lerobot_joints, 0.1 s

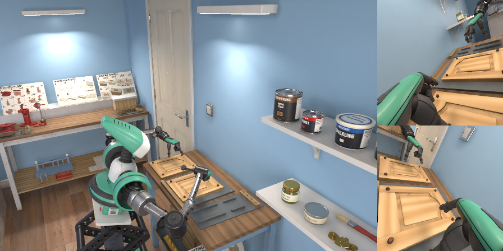R joints 86 67 -56 120 101 -59 0, 493 -120 126, -3 25 -97, 61 77 18, 96, tips 15 -12 123, 24 104 125, 6 106 126, -10 40 66, -22 39 59. L joints 136 95 -116 109 135 -54 -41, 495 305 108, 6 -41 -91, -68 65 -34, 72, tips 15 12 123, 15 -105 124, 6 -44 74, -10 -40 66, -21 -40 59. Torso joints 130. Base. Camera -81 -1460 1089, 33 86 -38, 93 -37 -2
{"right_j1.pos": 85.8, "right_j2.pos": 67.3, "right_j3.pos": -56.3, "right_j4.pos": 120.0, "right_j5.pos": 100.7, "right_j6.pos": -59.1, "right_j7.pos": 0.1, "right_grip.pos": 100, "right_thumb_x.pos": 15.0, "right_thumb_y.pos": -12.3, "right_thumb_z.pos": 123.0, "right_index_x.pos": 23.6, "right_index_y.pos": 103.7, "right_index_z.pos": 125.0, "right_middle_x.pos": 6.4, "right_middle_y.pos": 106.3, "right_middle_z.pos": 125.6, "right_ring_x.pos": -9.8, "right_ring_y.pos": 40.1, "right_ring_z.pos": 65.9, "right_little_x.pos": -21.5, "right_little_y.pos": 39.5, "right_little_z.pos": 59.0, "left_j1.pos": 136.4, "left_j2.pos": 94.9, "left_j3.pos": -116.1, "left_j4.pos": 108.7, "left_j5.pos": 134.7, "left_j6.pos": -54.4, "left_j7.pos": -40.6, "left_grip.pos": 75, "left_thumb_x.pos": 15.3, "left_thumb_y.pos": 12.1, "left_thumb_z.pos": 123.1, "left_index_x.pos": 15.3, "left_index_y.pos": -105.5, "left_index_z.pos": 123.8, "left_middle_x.pos": 6.0, "left_middle_y.pos": -43.6, "left_middle_z.pos": 74.0, "left_ring_x.pos": -9.8, "left_ring_y.pos": -40.3, "left_ring_z.pos": 65.7, "left_little_x.pos": -21.4, "left_little_y.pos": -39.5, "left_little_z.pos": 59.0, "t1.pos": 130.3, "forward.pos": 0.0, "left.pos": 0.0, "turn_left.pos": 0.0}

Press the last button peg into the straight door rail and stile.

{"right_j1.pos": 83.4, "right_j2.pos": 70.1, "right_j3.pos": -54.0, "right_j4.pos": 115.3, "right_j5.pos": 107.0, "right_j6.pos": -59.6, "right_j7.pos": -8.3, "right_grip.pos": 100, "right_thumb_x.pos": 15.0, "right_thumb_y.pos": -12.5, "right_thumb_z.pos": 122.4, "right_index_x.pos": 23.5, "right_index_y.pos": 105.5, "right_index_z.pos": 124.7, "right_middle_x.pos": 6.4, "right_middle_y.pos": 106.5, "right_middle_z.pos": 125.6, "right_ring_x.pos": -9.8, "right_ring_y.pos": 40.0, "right_ring_z.pos": 65.5, "right_little_x.pos": -21.3, "right_little_y.pos": 39.6, "right_little_z.pos": 58.6, "left_j1.pos": 136.4, "left_j2.pos": 94.9, "left_j3.pos": -116.1, "left_j4.pos": 108.7, "left_j5.pos": 134.7, "left_j6.pos": -54.4, "left_j7.pos": -40.5, "left_grip.pos": 74, "left_thumb_x.pos": 15.4, "left_thumb_y.pos": 11.4, "left_thumb_z.pos": 122.8, "left_index_x.pos": 15.4, "left_index_y.pos": -105.8, "left_index_z.pos": 123.7, "left_middle_x.pos": 6.0, "left_middle_y.pos": -43.7, "left_middle_z.pos": 73.7, "left_ring_x.pos": -9.8, "left_ring_y.pos": -40.3, "left_ring_z.pos": 65.8, "left_little_x.pos": -21.3, "left_little_y.pos": -39.5, "left_little_z.pos": 59.1, "t1.pos": 130.3, "forward.pos": 0.2, "left.pos": 0.2, "turn_left.pos": 0.0}
